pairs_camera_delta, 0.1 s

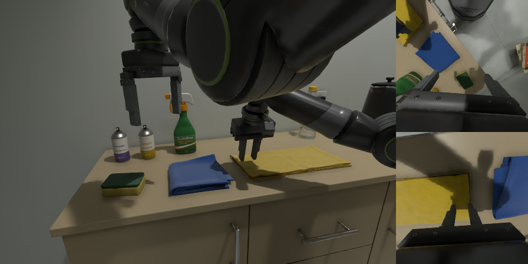R 151 71 589, 0 86 51, -98 9 -16, 28. L -84 -39 411, 4 96 29, -56 26 -79, 110. Camera 286, -4 -96 -29

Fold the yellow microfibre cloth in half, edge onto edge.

R: position x=+1 y=+15 z=+6 rotation rx=-6.0 ry=+0.5 rz=-0.8 | L: position x=+0 y=+0 z=+0 rotation rx=+0.1 ry=+0.0 rz=+0.0
